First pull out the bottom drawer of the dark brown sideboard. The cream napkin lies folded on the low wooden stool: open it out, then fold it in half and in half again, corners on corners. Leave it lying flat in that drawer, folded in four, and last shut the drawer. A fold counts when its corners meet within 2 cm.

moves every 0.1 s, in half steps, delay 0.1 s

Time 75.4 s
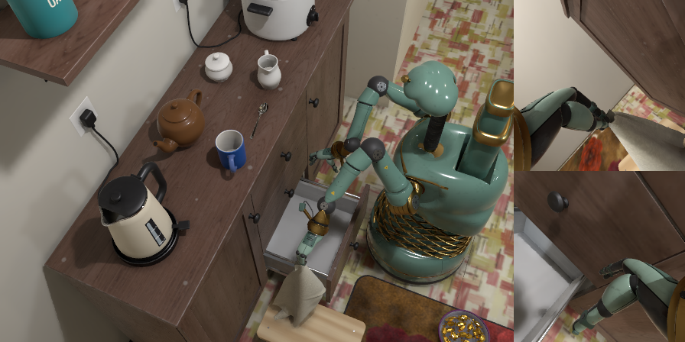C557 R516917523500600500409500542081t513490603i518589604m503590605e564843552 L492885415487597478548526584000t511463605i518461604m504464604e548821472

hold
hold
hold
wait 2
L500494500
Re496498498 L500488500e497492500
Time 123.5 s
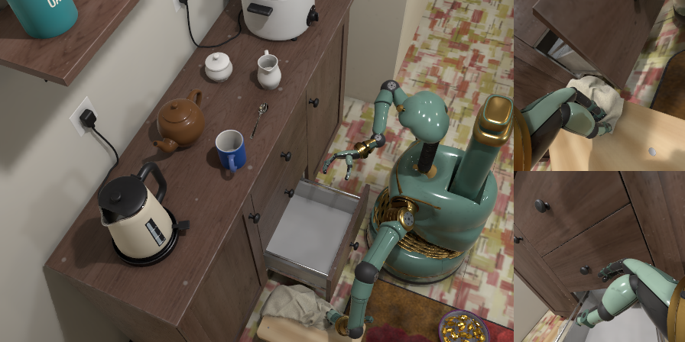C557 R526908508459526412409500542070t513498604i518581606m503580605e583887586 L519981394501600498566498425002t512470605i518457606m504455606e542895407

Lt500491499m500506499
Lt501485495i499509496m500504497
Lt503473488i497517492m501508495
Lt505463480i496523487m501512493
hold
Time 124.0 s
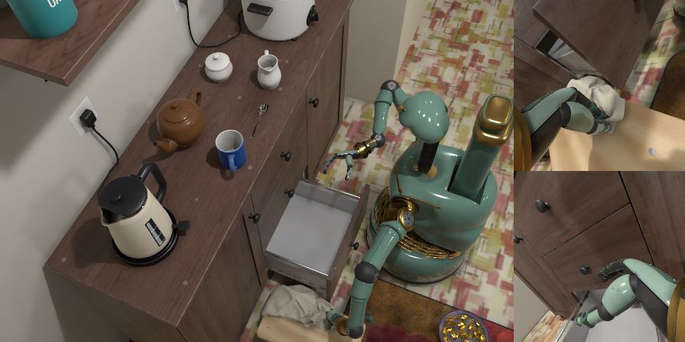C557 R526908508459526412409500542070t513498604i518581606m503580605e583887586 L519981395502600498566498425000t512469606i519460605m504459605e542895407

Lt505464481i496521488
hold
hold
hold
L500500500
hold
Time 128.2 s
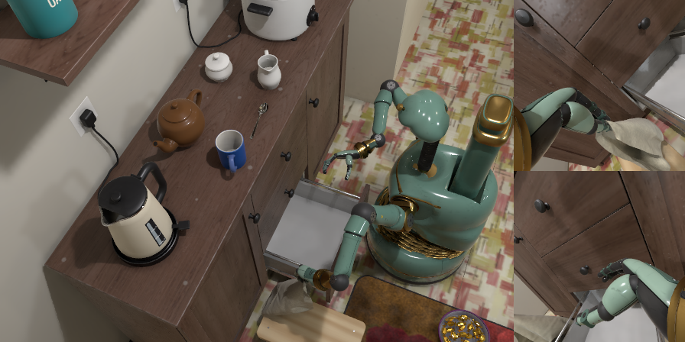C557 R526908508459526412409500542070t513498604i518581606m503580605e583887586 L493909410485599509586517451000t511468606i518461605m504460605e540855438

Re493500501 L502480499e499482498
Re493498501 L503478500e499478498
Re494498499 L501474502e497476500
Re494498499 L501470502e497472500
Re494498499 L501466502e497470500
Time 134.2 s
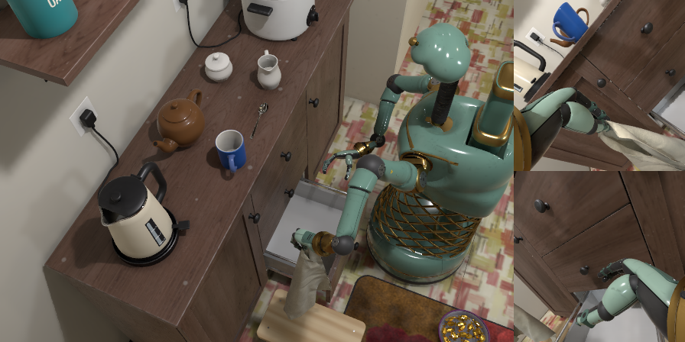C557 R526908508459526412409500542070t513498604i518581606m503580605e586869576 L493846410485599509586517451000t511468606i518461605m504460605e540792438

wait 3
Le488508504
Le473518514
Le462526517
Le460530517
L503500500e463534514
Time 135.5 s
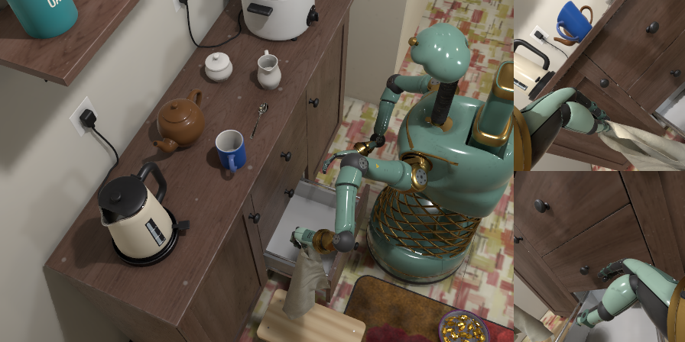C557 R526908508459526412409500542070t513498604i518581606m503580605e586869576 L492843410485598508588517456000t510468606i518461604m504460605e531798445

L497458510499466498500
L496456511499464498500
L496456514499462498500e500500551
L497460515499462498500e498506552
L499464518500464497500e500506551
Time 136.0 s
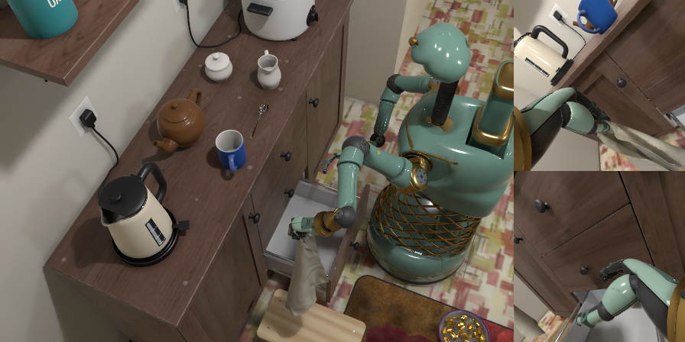C557 R526908508459526412409500542070t513498604i518581606m503580605e586869576 L491833413485599502598515486000t510468605i518461604m504459606e532795458

L500472520500464497500e501510550
L503478520500464497500e501514550
L503482520500464497500e500518548
L503484523500462497500e499522547
L504486525500462497500
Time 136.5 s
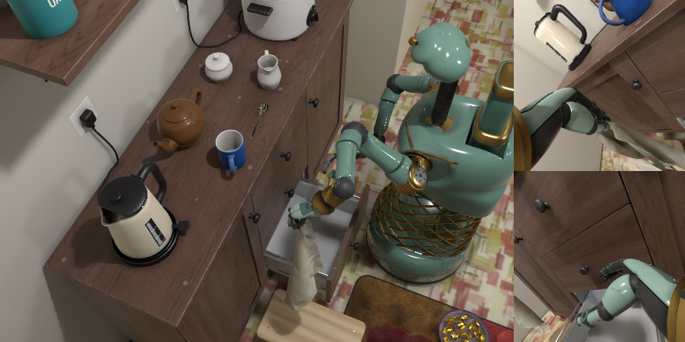C557 R526908508459526412409500542070t513498604i518581606m503580605e585869576 L491826418488599497597513520000t510468605i518461604m504459606e533798471

L505488526500464497500
L505490526503464498500
L505492526503464498500
L508494537502464496500
L512496551503464495500e506538543
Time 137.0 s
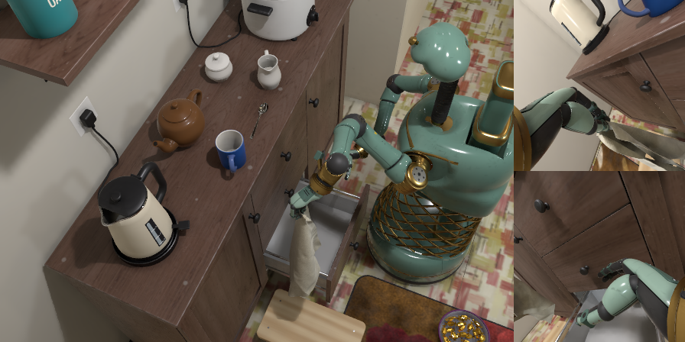C557 R526908508459526412409500542070t513498604i518581606m503580605e585869576 L492823425492600495584510553000t510468605i518461604m504459606e534804482

L517498560505462496500e509540544
L518502562505462496500e508540539
L517504558506466495500e499546528
L517506550506470495500e491546515
L513506543505474496500e492538509
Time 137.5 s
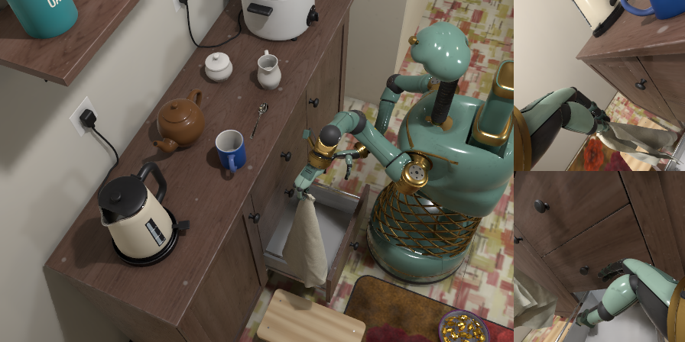C557 R526908508459526412409500542070t513498604i518581606m503580605e585869576 L496823440497600496562505578000t510467605i518462604m504459606e536814493

L513504536505478496500e490532503
L511502527503484498500e493522501
L508502519503488498500e494516499
L504502512e497506500
hold
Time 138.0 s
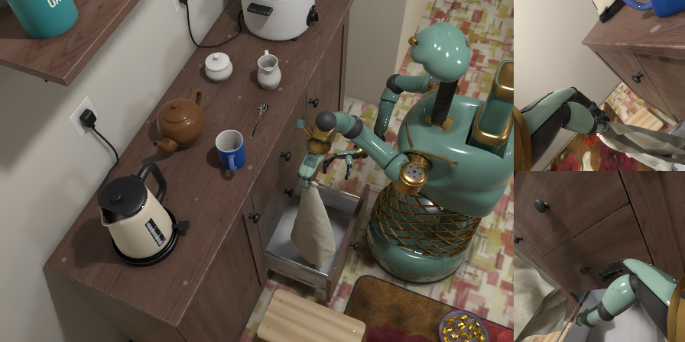C557 R526908508459526412409500542070t513498604i518581606m503580605e585869576 L499824450500600499546501589000t510467605i518462604m504459606e534822494

hold
hold
hold
hold
L503498498
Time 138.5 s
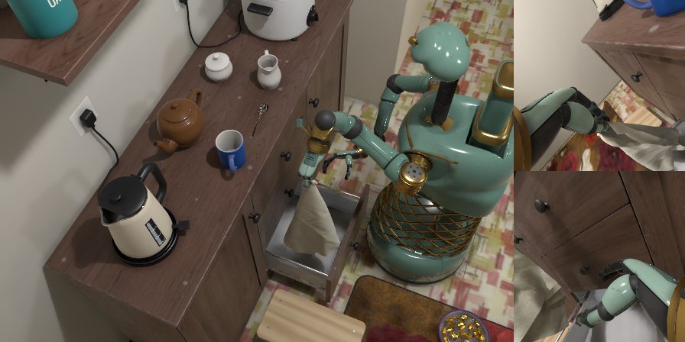C557 R526908508459526412409500542070t513498604i518581606m503580605e585869576 L499824450501600499546500589000t510467605i518462604m504459606e534822494

hold
hold
L502500499500498500500
hold
hold
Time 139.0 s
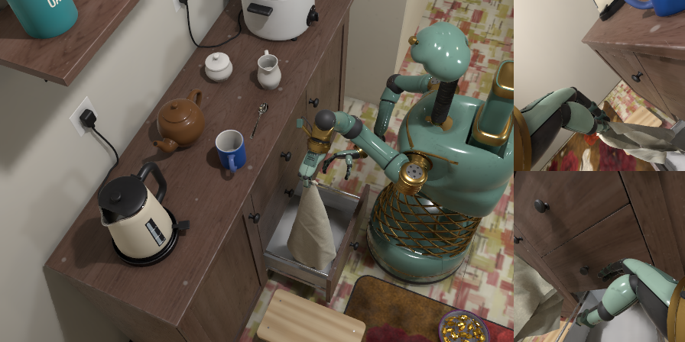C557 R526908508459526412409500542070t513498604i518581606m503580605e586869576 L499824450501600500546500589000t510467605i518462604m504459606e534822494

hold
hold
hold
hold
hold
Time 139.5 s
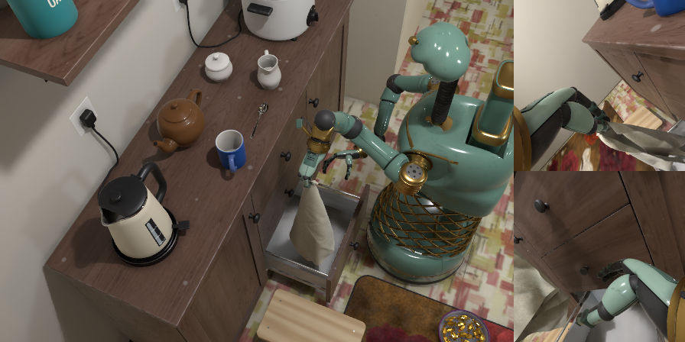C557 R526908508459526412409500542070t513498604i518581606m503580605e586869576 L499824450501600499545500589000t510467605i518462604m504459606e534822494

hold
hold
hold
hold
hold
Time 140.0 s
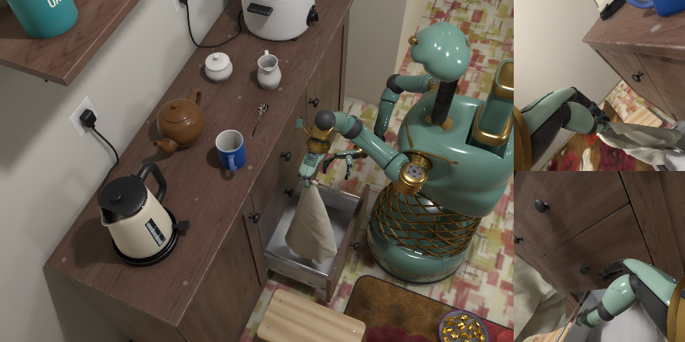C557 R526908508459526412409500542070t513498604i518581606m503580605e586869576 L499824450501600499545500589000t510467605i518462604m504459606e534822494

hold
hold
hold
hold
hold
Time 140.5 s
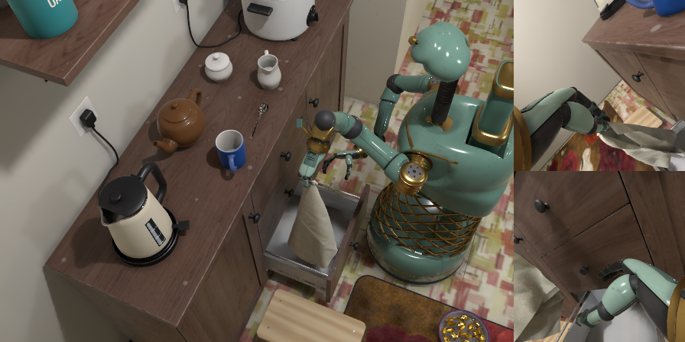C557 R526908508459526412409500542070t513498604i518581606m503580605e586869576 L499824450501600499545500589000t510467605i518462604m504459606e534822494

hold
hold
hold
hold
hold
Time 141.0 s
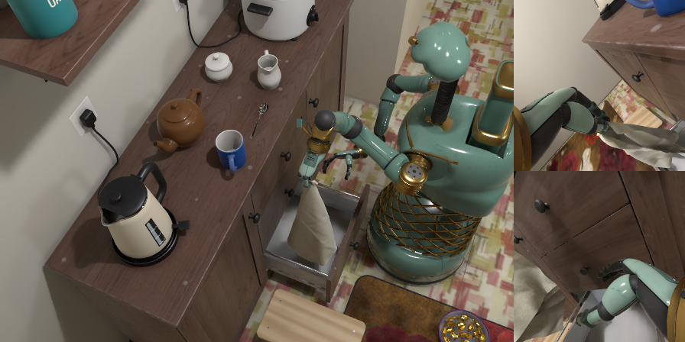C557 R526908508459526412409500542070t513498604i518581606m503580605e586869576 L499824450501600499545500589000t510467605i518462604m504459606e534822494

hold
hold
hold
hold
hold
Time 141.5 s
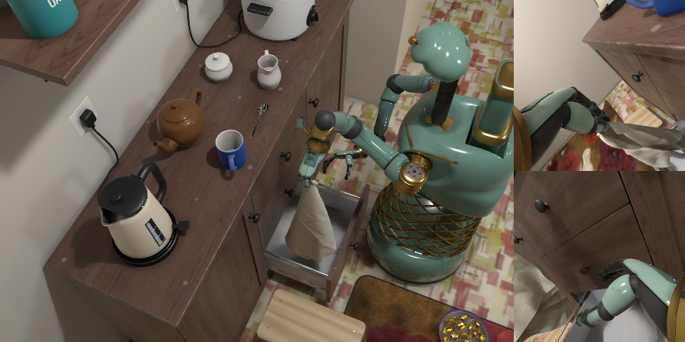C557 R526908508459526412409500542070t513498604i518581606m503580605e586869576 L499824450501600499545500589000t510467605i518462604m504459606e534822494

hold
hold
hold
hold
hold
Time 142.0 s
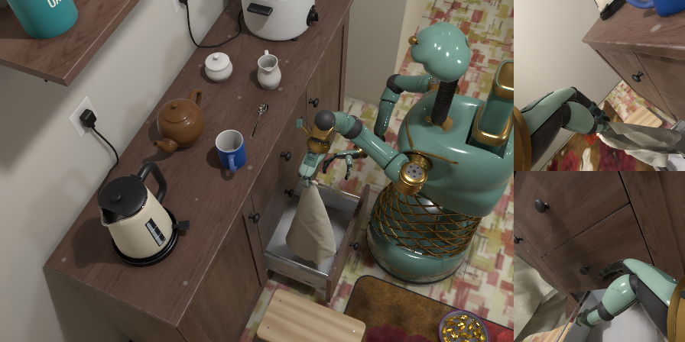C557 R526908508459526412409500542070t513498604i518581606m503580605e586869576 L499824450501600499545500589000t510467605i518462604m504459606e534822494

hold
hold
hold
hold
hold
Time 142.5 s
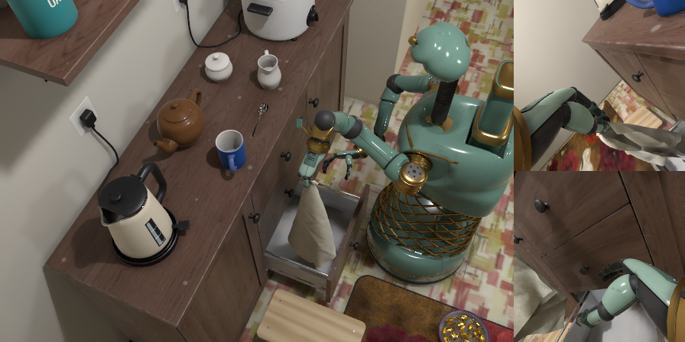C557 R526908508459526412409500542070t513498604i518581606m503580605e586869576 L499824450501600499545500589000t510467605i518462604m504459606e534822494

hold
hold
hold
hold
hold
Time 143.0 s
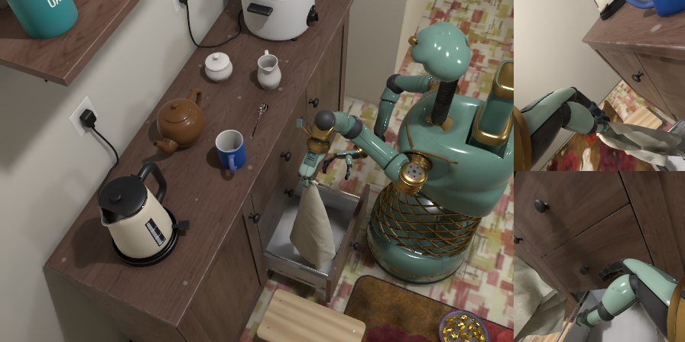C557 R526908508459526412409500542070t513498604i518581606m503580605e586869576 L499824450501600499545500589000t510467605i518462604m504459606e534822494

hold
hold
hold
hold
hold
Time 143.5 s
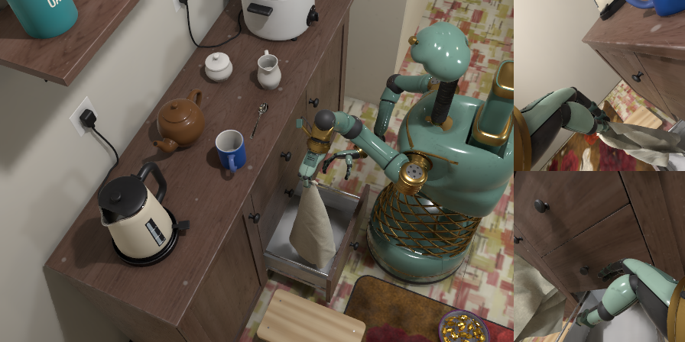C557 R526908508459526412409500542070t513498604i518581606m503580605e586869576 L499824450501600499545500589000t510467605i518462604m504459606e534822494

hold
hold
hold
hold
hold
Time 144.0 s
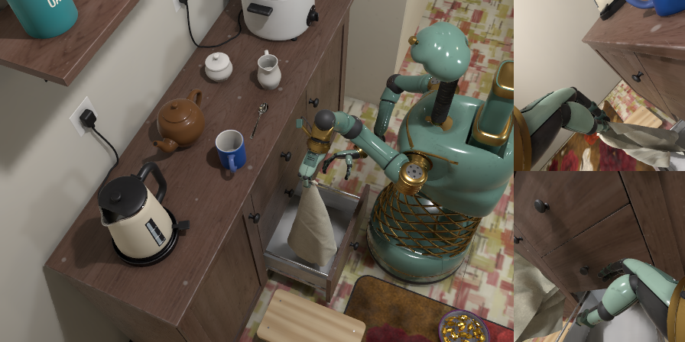C557 R526908508459526412409500542070t513498604i518581606m503580605e586869576 L499824450501600499545500589000t510467605i518462604m504459606e534822494

hold
hold
hold
hold
hold
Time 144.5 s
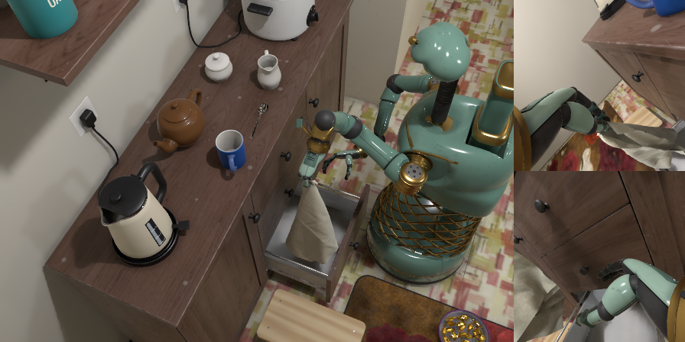C557 R526908508459526412409500542070t513498604i518581606m503580605e586869576 L499824450501600499545500589000t510467605i518462604m504459606e534822494

hold
hold
hold
hold
R502498499t500502500m500499500
R496486495498502501500t500510500i500492500m500491500 L501500502500502500500
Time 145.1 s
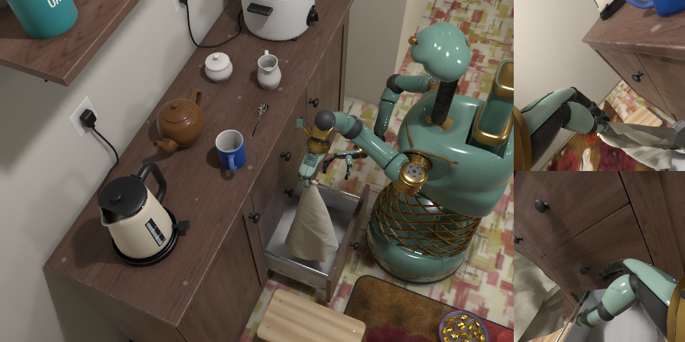C557 R526908508459526412409500542070t513498604i518581606m503580605e586869576 L499824450501600499545500589000t510467605i518462604m504459606e534822494

R491474489495502504500t500513500i500489500m500488500 L502500503502504499500
R485460481492500503500t500513500i500490500m500488500 L501500504503506498500
R480450478492500503500t500505500i500490500m500495500 L499500506503510498500
R480446478491500505500t500504500i500496500m500495500 L499500508506512498500
R480444478491500505500i500496500 L500500510508512497500
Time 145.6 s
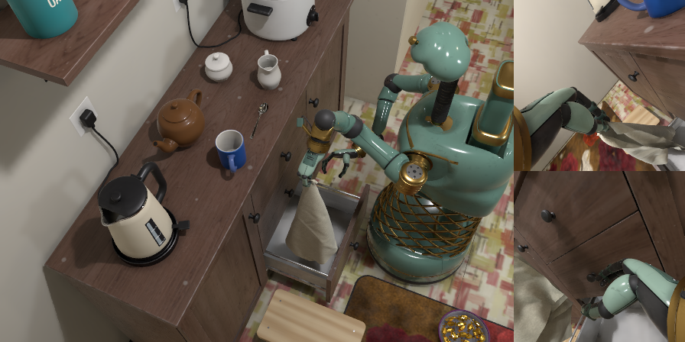C557 R523900505458521412410500543044t513512604i518569606m504568605e583867575 L499824451502600501550498587000t510467605i518462604m504459606e535821494

R479444476491500505500t500506499i500497499 L500500510506514495500
R479446476491500505500t500501500i500498500 L499500508505514496500
R480444478491500505500 L499500508506514495500
R480444478491500505500 L499498511506514495500
R480444478491500505500 L499498511506514495500
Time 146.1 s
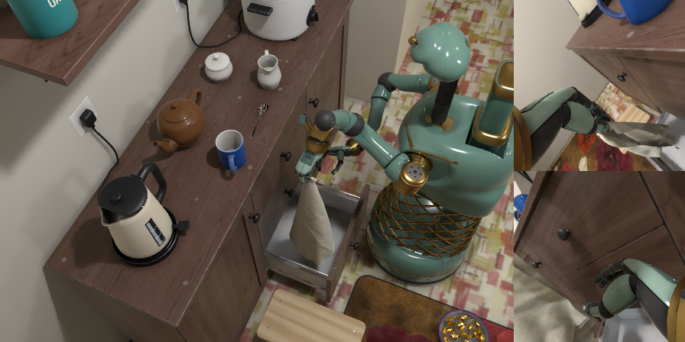C557 R516884498458512410410500543037t513515604i518564606m504565605e576862573 L498824454507600506560491579000t510467605i518462604m504459606e536818494

R480446478491500505500 L500500510506514495500
R480446478491500505500 L500500510506514495500
R481446476491500505500 L500500510506514495500
R480444478491500505500 L500500510505514496500
R480444478489500506500 L499500511505514496500
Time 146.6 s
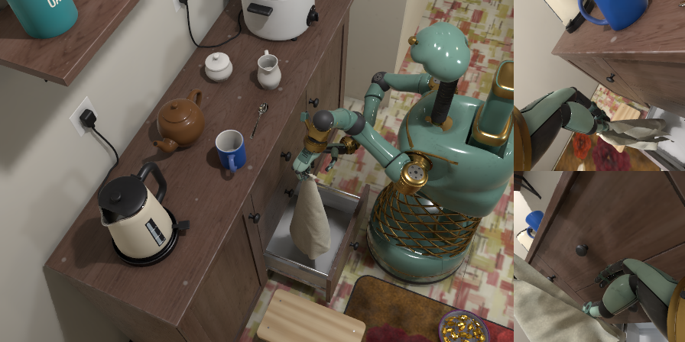C557 R510869492458503410409500543038t513514604i518564606m504565605e570857569 L497824457513599511570483570000t510467605i518462604m504459606e536815493

R480446478489500506500 L499498511505512496500
R480448478491500505500 L500498510506510498500
R485454481492500503500 L501500507506508498500
R489464486494500502500e490496485 L501500504503508498500
R491474492497502502500e494498489 L501500504502506499500e504492499
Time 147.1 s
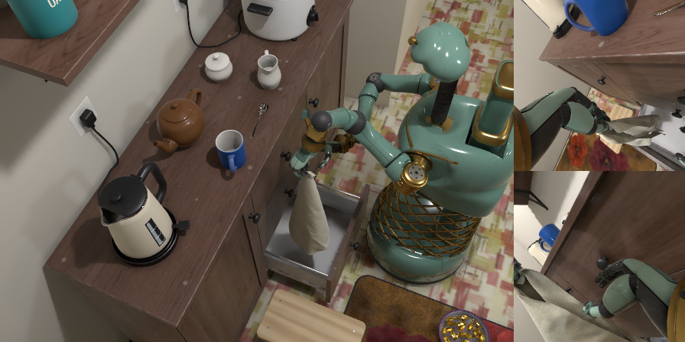C557 R504855486458494410409500542038t513514604i518564606m504565605e564852564 L497824459517598514576478561000t510467605i518462604m504459606e536813492

R496482495497500502500 L504500505502504499500
R500490497
hold
hold
hold
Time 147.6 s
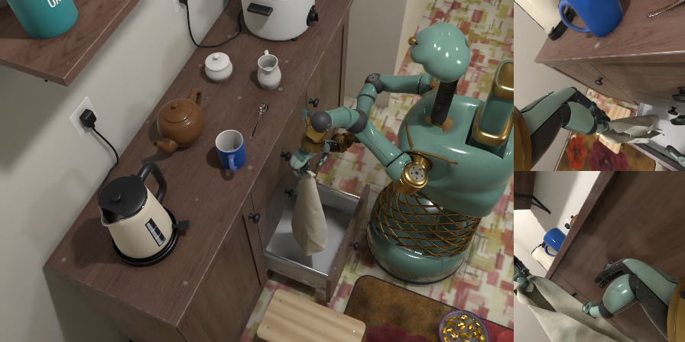C557 R503851484458491410409500542038t513514604i518564606m504565605e563851562 L497824460519597514578476558000t510467605i518462604m504459606e537812492

hold
hold
R504500502
hold
L502498503
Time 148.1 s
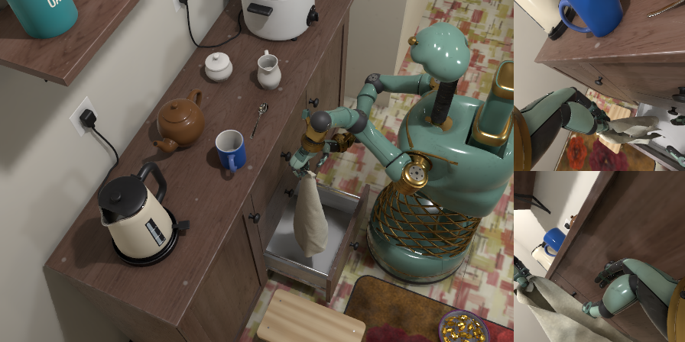C557 R503851485458491410409500542038t513514604i518564606m504565605e563851563 L497824460519597514578476558000t510467605i518462604m504459606e537812492

hold
hold
hold
hold
hold
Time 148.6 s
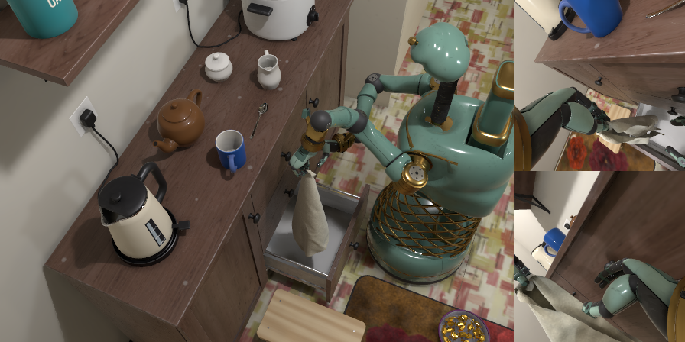C557 R503851485458491410409500542038t513514604i518564606m504565605e563851563 L497824460519597514578476559000t510467605i518462604m504459606e537812493

hold
hold
hold
hold
hold
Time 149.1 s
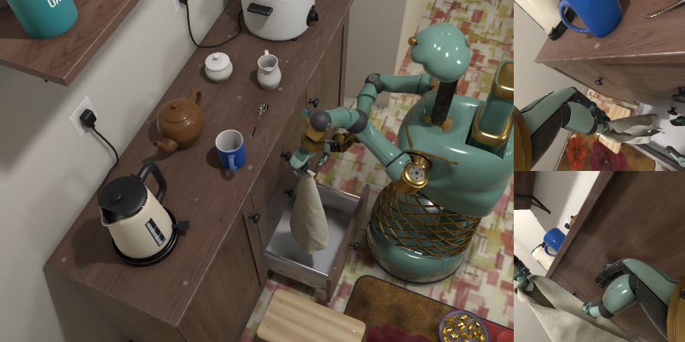C557 R503851485458491410409500542038t513514604i518564606m504565605e563851563 L497824460519597514578476559000t510467605i518462604m504459606e537812493

hold
hold
hold
hold
R495496494
R489492486
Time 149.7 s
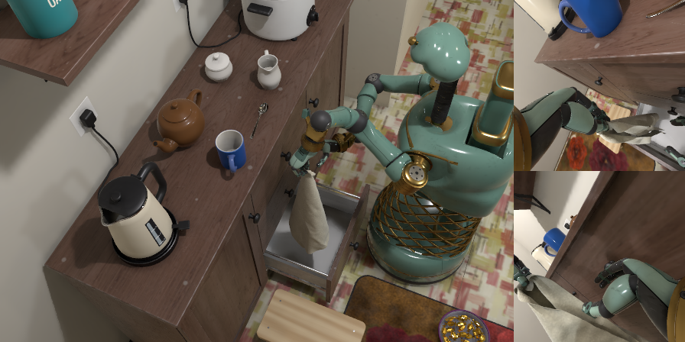C557 R503851485458491410409500542038t513514604i518564606m504565605e563851563 L497824460519597514578476559000t510467605i518462604m504459606e537812493

R481488479
R479488476
R481490472
R482492468
R486496466
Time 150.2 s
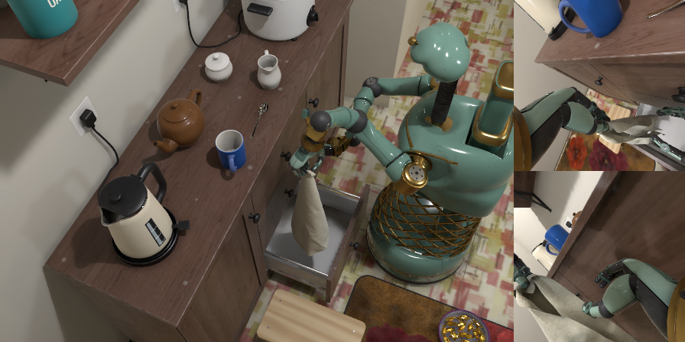C557 R498849479458491410409500542038t513514604i518564606m504565605e560849556 L497824460519597514578476559000t510467605i518462604m504459606e537812493

R491500466
R496502470
R497500477 L503500500
R499500488
hold
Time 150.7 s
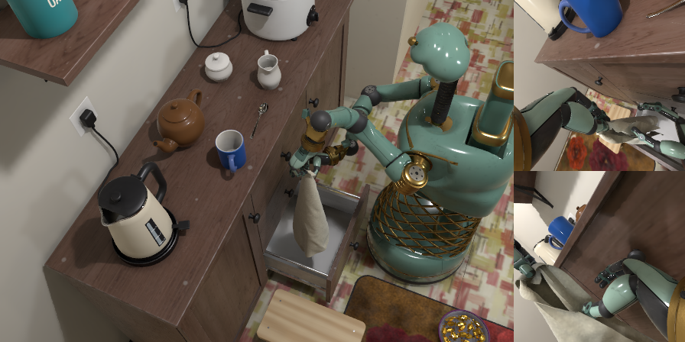C557 R495848470458491410409500542038t513514604i518564606m504565605e558849547 L497824460519597514578476559000t510467605i518462604m504459606e537812493

R503500500
hold
hold
R503498500
hold
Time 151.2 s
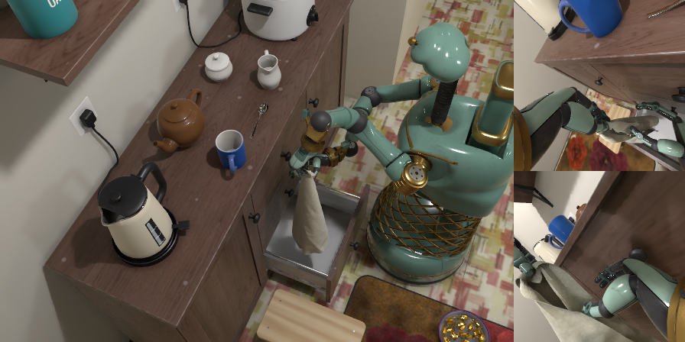C557 R494848470458491410409500542038t513514604i518564606m504565605e558849546 L497824460519597514578476558000t510467605i518462604m504459606e537812493

hold
hold
hold
hold
hold
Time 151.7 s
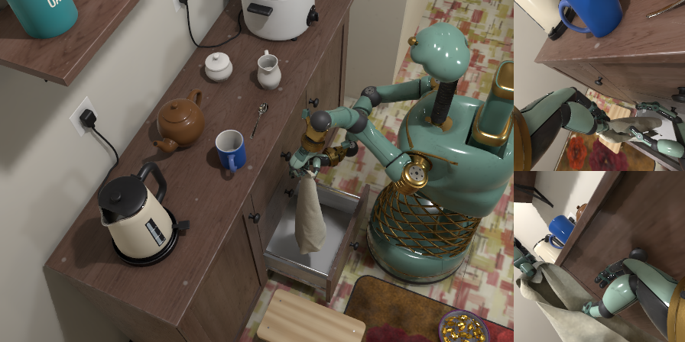C557 R494848469458491410409500542038t513514604i518564606m504565605e558849546 L497824460519597514578476559000t510467605i518462604m504459606e537812493

hold
hold
hold
hold
hold
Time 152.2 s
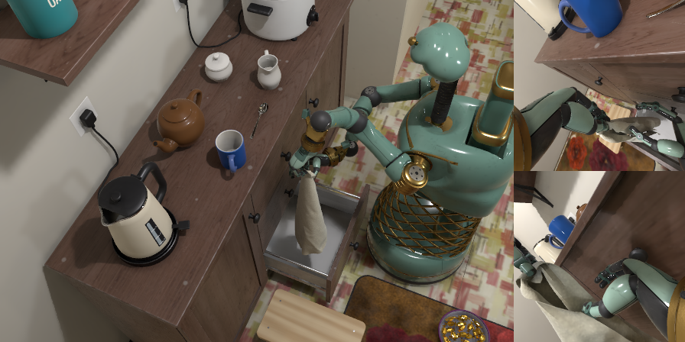C557 R494848470458491410409500542038t513514604i518564606m504565605e558849546 L497824460519597514578476559000t510467605i518462604m504459606e537812493

hold
hold
hold
hold
hold
